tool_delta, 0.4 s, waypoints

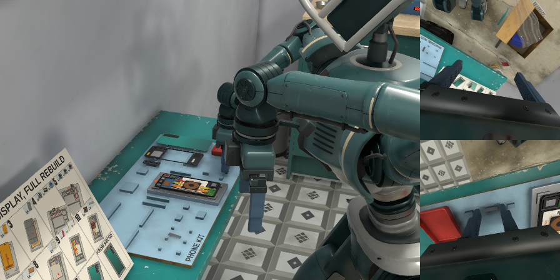R 83 810 1553, 0 100 0, -28 0 -96, 39. L 87 527 873, 0 100 0, 7 0 -100, 110. Base. Camera 1625, 2 43 90, 100 -4 0

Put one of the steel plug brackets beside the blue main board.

R500500504500500500500 L500500500 B500500500
